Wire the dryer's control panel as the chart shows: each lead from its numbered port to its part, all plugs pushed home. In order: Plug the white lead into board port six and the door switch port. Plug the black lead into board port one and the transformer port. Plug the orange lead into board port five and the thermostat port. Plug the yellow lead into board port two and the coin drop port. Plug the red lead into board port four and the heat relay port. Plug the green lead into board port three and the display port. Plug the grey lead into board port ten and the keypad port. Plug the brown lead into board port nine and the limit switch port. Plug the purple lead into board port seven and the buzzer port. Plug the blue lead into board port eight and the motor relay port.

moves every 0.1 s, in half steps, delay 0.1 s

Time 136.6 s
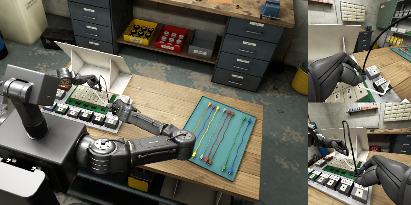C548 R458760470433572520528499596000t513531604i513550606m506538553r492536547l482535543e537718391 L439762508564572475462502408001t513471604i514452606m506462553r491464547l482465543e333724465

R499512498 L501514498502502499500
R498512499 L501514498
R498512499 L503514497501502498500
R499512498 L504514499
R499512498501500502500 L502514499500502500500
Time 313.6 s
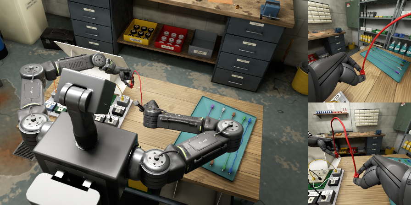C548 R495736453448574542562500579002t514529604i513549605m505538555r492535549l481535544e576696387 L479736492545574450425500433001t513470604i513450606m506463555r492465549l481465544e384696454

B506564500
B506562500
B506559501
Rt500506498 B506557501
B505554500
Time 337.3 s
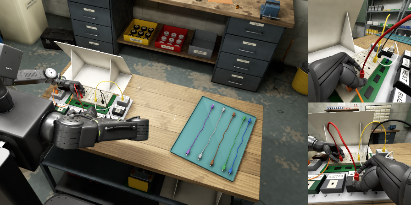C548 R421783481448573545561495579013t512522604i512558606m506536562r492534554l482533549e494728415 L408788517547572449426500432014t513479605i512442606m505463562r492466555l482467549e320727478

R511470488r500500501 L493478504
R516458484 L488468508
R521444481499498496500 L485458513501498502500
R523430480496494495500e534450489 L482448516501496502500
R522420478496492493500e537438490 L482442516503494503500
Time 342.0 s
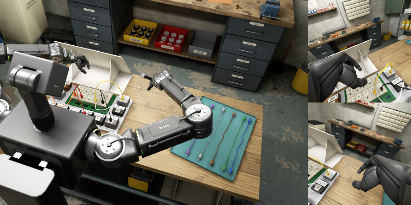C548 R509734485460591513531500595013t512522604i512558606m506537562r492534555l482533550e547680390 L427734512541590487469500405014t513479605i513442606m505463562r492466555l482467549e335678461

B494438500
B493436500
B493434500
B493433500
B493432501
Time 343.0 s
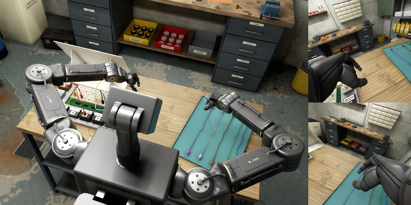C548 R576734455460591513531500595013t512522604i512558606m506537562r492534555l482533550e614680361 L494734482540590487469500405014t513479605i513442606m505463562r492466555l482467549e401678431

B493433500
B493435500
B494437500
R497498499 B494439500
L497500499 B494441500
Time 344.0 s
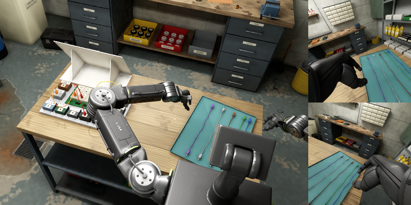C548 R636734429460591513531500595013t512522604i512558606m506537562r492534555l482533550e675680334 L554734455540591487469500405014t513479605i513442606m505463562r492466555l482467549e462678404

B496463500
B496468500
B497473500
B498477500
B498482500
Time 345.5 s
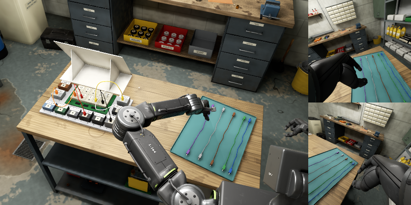C548 R657734423459591509522500598013t512522604i512558606m506537562r492534555l482533550e706680330 L573734441542590491479500402014t513479605i513442606m505463562r492466555l482467549e488678383

B497451551
B497447556
B497443561
B497439564
B497436567
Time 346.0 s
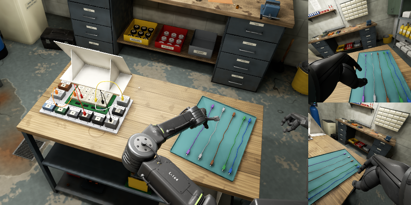C548 R655734429458591500501500600013t512522604i512558606m506537562r492534555l482533550e722680348 L569734430543590500500500400014t513479605i513442606m505463562r492466555l482467549e498678356

B497435569
B498434570
B498433570
B497433570
B497435569
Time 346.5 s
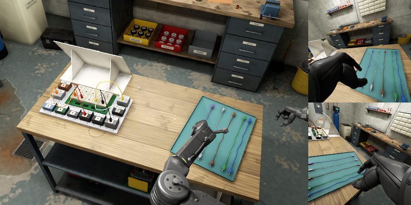C548 R653734437459591489475500597013t512522604i512558606m506537562r492534555l482533550e738680376 L569734415541590511526500403014t513479605i513442606m505463562r492466555l482467549e520678325

B497437567
B497439564
B497443560
B498447556
B498452551
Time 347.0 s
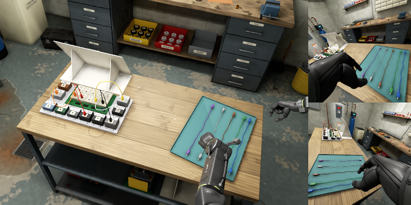C548 R649734443463591480452500588013t512522604i512558606m506537562r492534555l482533550e746680405 L573734402537591521549500413014t513479605i513442606m505463562r492466555l482467549e547678302

B497457545
B497463539
B498469532
B498476525
B498483518
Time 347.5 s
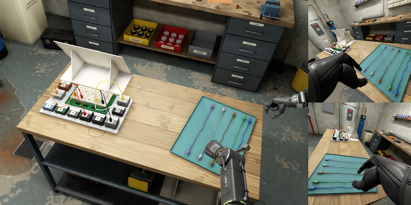C548 R645734447467591474439500580013t512522604i512558606m506537562r492534555l482533550e747680425 L577734394534591526561500421014t513479605i513442606m505463562r492466555l482467549e567678291

B499490511
hold
hold
hold
hold
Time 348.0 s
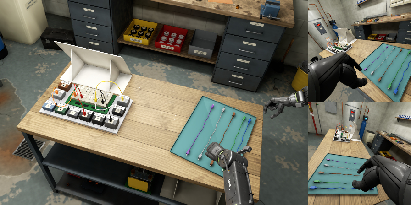C548 R644734447467591474437500578013t512522604i512558606m506537562r492534555l482533550e747680429 L577734393533590527563500423014t513479605i513442606m505463562r492466555l482467549e572678289

hold
hold
B501497502
B503489507
B506480513
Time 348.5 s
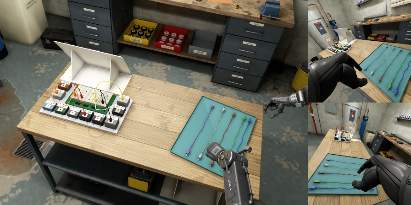C548 R644733447468591474437500578013t512522604i512558606m506537562r492534555l482533550e747680430 L577734392533590527564500423014t513479605i513442606m505463562r492466555l482467549e573678289

B508470519
B511462524
B513454529
B515448533
B517443537
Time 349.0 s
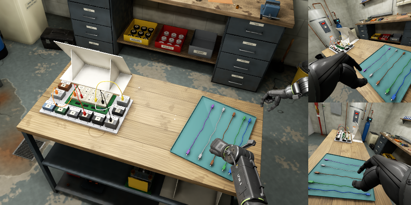C548 R643734459470591471430500572013t512522604i512558606m506537562r492534555l482533550e748680448 L582734399530590530570500429014t513479605i513442606m505463562r492466555l482467549e584678294

B518440539
B519438540
B519438540
B519438540
B518441538
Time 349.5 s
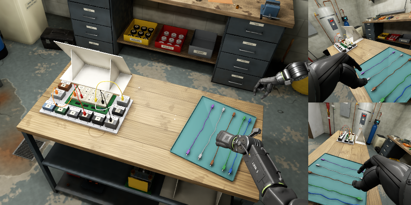C548 R639734479475591466420500560013t512522604i512558606m506537562r492534555l482533550e744680482 L588734410526590534580500440014t513479605i513442606m505463562r492466555l482467549e606678306

B517445535
B515450532
B512456528
B510464523
B508473517
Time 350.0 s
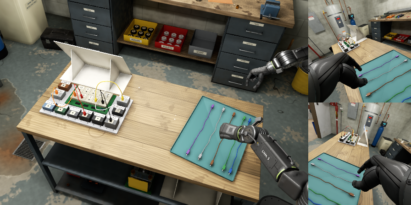C548 R634734495479591463414500550013t512522604i512558606m506537562r492534555l482533550e737680512 L591734420521591537587500450014t513479605i513442606m505463562r492466555l482467549e623678320

B505483511
B502492505
hold
hold
hold
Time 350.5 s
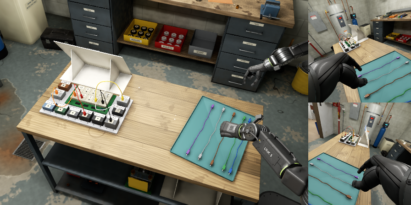C548 R633734498480591463412500548013t512522604i512558606m506537562r492534555l482533550e735680521 L592734422520590538588500453014t513479605i513442606m505463562r492466555l482467549e627678324

hold
hold
R503496501 L503496501
R504484498e497486499 L504486498e499488503
R503466496e497472499 L503468496e499472503
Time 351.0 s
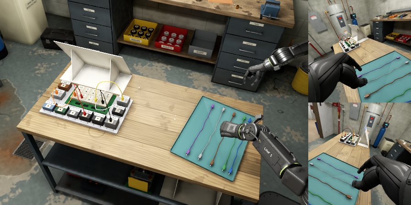C548 R633734498480591463412500548013t512522604i512558606m506537562r492534555l482533550e735680521 L592734422520590537588500453014t513479605i513442606m505463562r492466555l482467549e627678324

R503448496e497456499 L503448496e499456503
R502438499e497448499 L502436499e499446503
R502440499e496446500 L502438499e499444503
R502440499e496442500 L503438501e497442504
R502442499e496442500 L502440499e497442504
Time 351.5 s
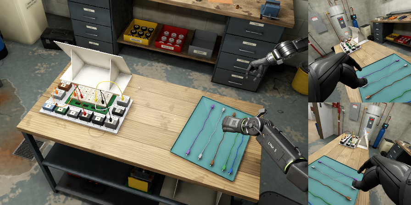C548 R633723498480591463412500548013t512522604i512558606m506537562r492534555l482533550e735672521 L592724422520590538588500453014t513479605i513442606m505463562r492466555l482467549e627670324

R502444499e496440500 L502444499e497442504
R504456498e495450498 L504458498e497448504
L504474498
hold
hold
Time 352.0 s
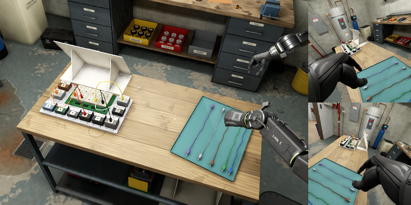C548 R633715498480591463412500548013t512522604i512558606m506537562r492534555l482533550e735662521 L592715422520590538588500453014t513479605i513442606m505463562r492466555l482467549e627659324

hold
L502498499
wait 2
R504504498502500499500i500498499 L504504498498500501500i500501500
R505512497505500497500t500506499i501492498 L504514498495500503500t500493499i501507499
R506530494512500493500t500501500i500498500 L507530496488500507500t500498500i500502500
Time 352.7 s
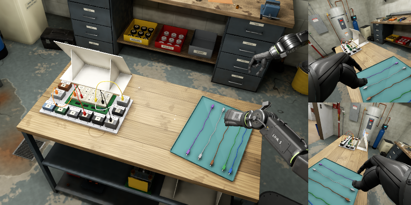C548 R633715498480591463412500548012t512522604i512556605m506537562r492534555l482533550e735661521 L592716422520591537588500453013t513479605i513443606m505463562r492466555l482467549e627658324

R510548493519500490500t501505499i501495499 L510548497481500510500t501494499i501507499
R512572489526500486500t501513496i502488496m500500498r500500498l501501498 L515570494474500514500t500501500i500499500
R516590487533500482500t500501500i500499500m499500500r500499500l501500500 L519588492467500520500
R517602484538500482500t500495502i499506502m500500501l500500501e446522488 L522600490464500522500
R520606482541500480500m500500501e437524484 L524604489460502524500i499498500e480526561
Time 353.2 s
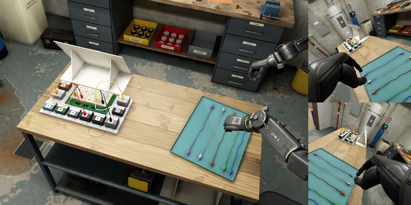C548 R635728497489597478412501548000t513530603i514548604m505537562r492534554l483533549e731664520 L594728420512597522588500453009t513476604i513446605m505463562r492466555l482467549e625661328

R520608482541500480500e432530480 L524608489459500522500e481530569
R520610482541500478500t500499500e428538475 L524608489459502522500e482536576
R520612482541500478500e422546469 L526610489460500524500e484544581
R518610483541500478500e421550463 L526608489460500524500e488552584
R518608483541500480500e420554457 L524608489460502524500e494570578
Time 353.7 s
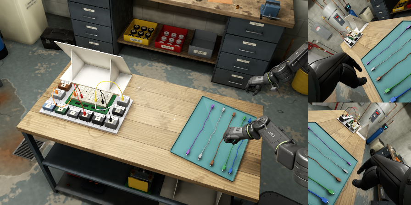C548 R639750494503600505412500548009t513524604i513555605m505537562r492533555l482533550e718670516 L597750417497600495588500452010t513476604i513445605m505463562r492466555l482467549e622667341

R518604483541500480500 L522606490459502524500e501580579
R516604483543498479500 L522606490458500523500e508582582
R516604483542498477500 L522604490459500522500e514578590
R517602484541500478500 L521602493459500522500e521576593
R515598485541500478500 L515596494460502524500e530576593
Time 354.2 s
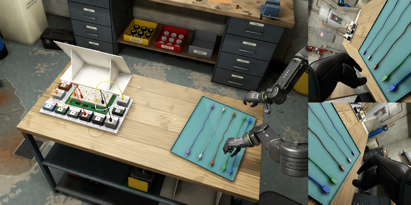C548 R642771492518593533412500547009t513524604i513555605m505537562r492533555l482533550e702681506 L601772415483593467588500452010t513476604i513445605m505463562r492466555l482467549e622681356

R509588488541500478500 L511588499460502524500e536578592
R506580490541500478500 L507578501460502524500e545576587
R502566492536500483500 L506566503464500522500e546570577
R501552493531500486500 L506552503471500518500e544560565
R500538496524500489500 L505538502477500512500
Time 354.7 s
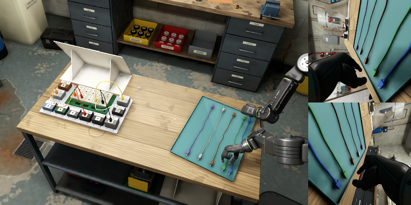C548 R644788492530577556412500548009t513524604i513555605m505537562r492533555l482533550e691696491 L602788414469577445587500452010t513476604i513445605m505463562r492466555l482467549e629696374

R500524496516500491500 L504526500484500509500
R501514497
hold
hold
hold
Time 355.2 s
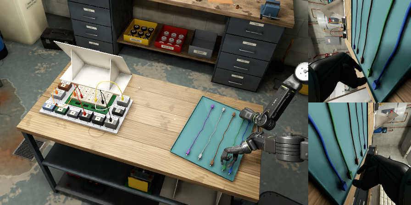C548 R644792491534571562412500548009t513524604i513555605m505537562r492533555l482533550e689702483 L602792414466571438588500452010t513476604i513445605m505463562r492466555l482467549e634702380

R502498499
hold
R502498499
R503500501 L502502499
R504504503 L501504497e504512495
R504508503 L501508497500502500500e507516492
R503512501 L499510498e507518492
R503514501e508518494 L499512498
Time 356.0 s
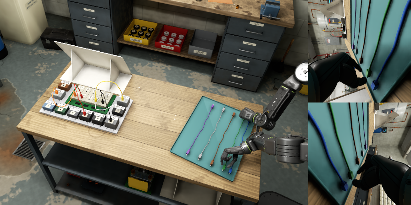C548 R644793492534571562412500548009t513524604i513555605m505537562r492533555l482533550e689703483 L602793414466571438587500451010t513476604i513445605m505463562r492466555l482467549e634704379

R503514501e509520495 L501514497
R503514501e509520495 L502514499
R502514499500498500500e508520494 L503514501e510520497
R502514499e507520492 L504514500e511522494
R502512499 L504512498e510522493
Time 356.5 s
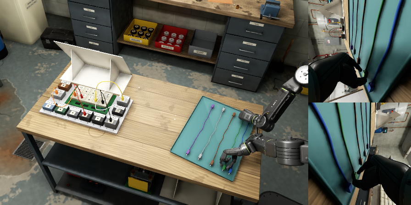C548 R644796492534571562412500547009t513524604i513555605m505537562r492533555l482533550e691706482 L602796414465571438587500451010t513476604i513445605m505463562r492466555l482467549e636707379

R500510500 L501510497e510518493
hold
hold
hold
hold
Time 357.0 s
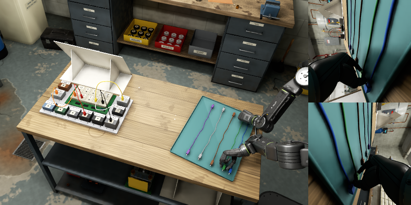C548 R644798492533571563412500547009t512524604i513555605m505537562r492533555l482533550e691708481 L602798414465571438587500451010t512476604i513445605m505463562r492466555l482467549e637710378

hold
R502498499i500501500
hold
Rt501500500 Lt501500501
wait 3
Rt500503500i500497500 Lt501495500i500503501
Rt500504500i500496500 Lt501493499i501504500
Rt500504500i500495500 Li501505500
Rt500504500i500495500 Lt500494500i501507500
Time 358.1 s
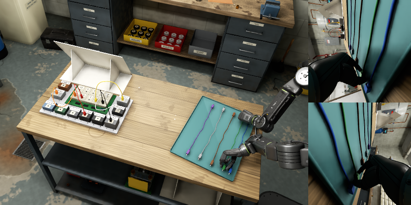C548 R644797492533571562412500547006t512526604i513553605m505537562r492533555l482533550e691708481 L602798414465571438587500451006t512473605i513446606m505463562r492466555l482467549e637710378

Rt500504500i501495500 Lt500496500
Rt500502500 Lt500499499i500504498
Rt501504499i501494498l500500499 Lt501493497i502509496m500500499r500500499
Rt501510496i502489495m500500498r500501498l500500498 Lt502487495i503514494m500500497r500500497l501500498
Rt502515494i503485493m500500497r500500497l501500498 Lt502485494i503515494
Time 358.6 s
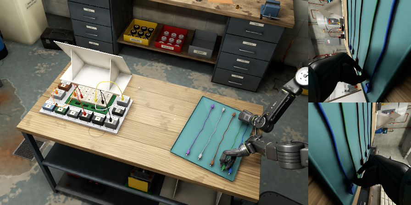C548 R644797492533571563412500547002t513528605i513550606m505537562r492533555l482533550e691708481 L602798414465571438587500451002t512470604i513449606m505463562r492466555l482467549e637710378

Rt501512496i502489496l501500498 Lt502486495m500500497
Rt501508498i501493498m500500497r500500498l501500498 Lm500500497r500500498l500500498
Rt501509497i501491497r500500498 Lr500500498
Rt501506498i501494498m500500497r500500498l500500498 Lm500500497r500500498l500500498
Rr500500498l500500498
